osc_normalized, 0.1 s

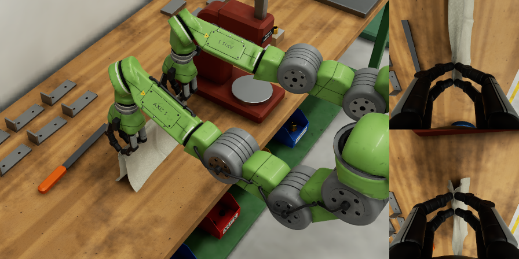R 697 -66 132, 11 1 -99, -99 -2 -11, 0, tips 18 -8 145, 18 8 144, -18 8 145, -18 -7 144. L 693 167 132, 10 0 -99, -99 -1 -10, 0, tips 18 8 145, 18 -7 145, -18 -8 145, -18 8 144. Camera -56 958 1287, 39 -58 -71, -82 -57 2

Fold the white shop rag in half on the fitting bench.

[0.055, -0.003, 0.087, -0.005, -0.021, 0.000, 1.00, 0.000, 0.000, 0.000, 0.000, 0.000, 0.000, 0.000, 0.000, 0.000, 0.000, 0.000, 0.000, 0.060, 0.000, 0.089, 0.008, -0.025, 0.000, 0.99, 0.000, 0.000, 0.000, 0.000, 0.000, 0.000, 0.000, 0.000, 0.000, 0.000, 0.000, 0.000]
